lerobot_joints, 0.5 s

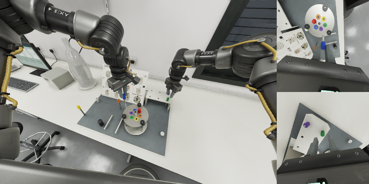R joints 106 12 -126 78 -61 22 34, 608 -172 192, 0 0 -100, -85 -53 0, 32. L joints 126 17 -113 117 -65 25 -121, 451 122 329, 1 1 -100, -77 63 0, 15. Torso joints 891. Base. Camera 130 9 688, 69 7 -72, 10 -99 0
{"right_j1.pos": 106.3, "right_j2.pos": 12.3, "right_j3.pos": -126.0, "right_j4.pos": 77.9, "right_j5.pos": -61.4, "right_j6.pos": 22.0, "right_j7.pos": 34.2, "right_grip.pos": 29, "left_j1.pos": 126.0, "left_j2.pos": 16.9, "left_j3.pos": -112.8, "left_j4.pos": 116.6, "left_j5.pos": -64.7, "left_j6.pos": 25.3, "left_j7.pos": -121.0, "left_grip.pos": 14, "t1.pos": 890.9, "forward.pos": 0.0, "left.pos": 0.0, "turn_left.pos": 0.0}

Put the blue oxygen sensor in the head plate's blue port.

{"right_j1.pos": 106.4, "right_j2.pos": 12.2, "right_j3.pos": -126.0, "right_j4.pos": 77.9, "right_j5.pos": -61.4, "right_j6.pos": 22.0, "right_j7.pos": 34.3, "right_grip.pos": 29, "left_j1.pos": 121.6, "left_j2.pos": 8.8, "left_j3.pos": -113.6, "left_j4.pos": 107.8, "left_j5.pos": -63.1, "left_j6.pos": 24.0, "left_j7.pos": -131.2, "left_grip.pos": 0, "t1.pos": 890.9, "forward.pos": 0.0, "left.pos": 0.0, "turn_left.pos": 0.0}
